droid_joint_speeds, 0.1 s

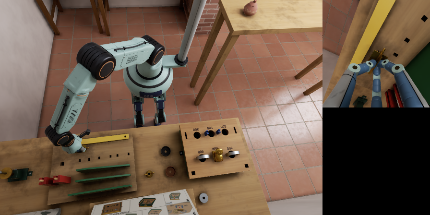R joints 46 47 85 7 44 -52, 393 -419 885, 1 1 -100, 100 2 1, 0, tips 0 -8 147, 6 5 147, -6 5 146. Torso joints 302. Base. Camera 655 -81 1870, -42 12 -90, 13 99 7

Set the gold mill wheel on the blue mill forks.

[-0.28, -0.44, 0.63, 0.00, -0.21, 0.27, 1.00, 0.000, 0.000, 0.000, 0.000, 0.000, 0.000, 0.000, 0.000, 0.000, 0.000, 0.000, 0.000, 0.00]
